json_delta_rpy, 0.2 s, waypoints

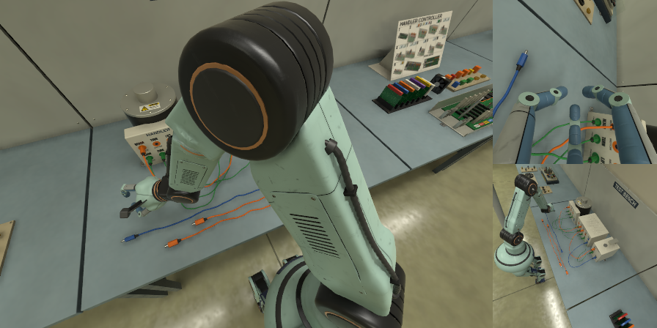R 404 407 124, 43 69 -58, 89 -20 42, 28, tips 0 -22 147, 19 11 147, -19 11 147. Base. Head -22 55. Camera 39 183 670, 53 -21 -82, -38 -93 0

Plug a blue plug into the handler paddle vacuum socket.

{"arm": {"position": {"x": -32.6, "y": 5.2, "z": -24.1}, "rotation": {"roll": 0.5, "pitch": 0.1, "yaw": 16.5}, "grip": 0.19, "thumb": {"thumb_x": 0.0, "thumb_y": 0.0, "thumb_z": -0.5}, "index": {"index_x": 0.2, "index_y": -0.3, "index_z": -0.1}, "middle": {"middle_x": 0.2, "middle_y": 0.1, "middle_z": 0.1}}, "base": {"forward": -0.5, "left": -0.1, "turn_left": 0.0}}
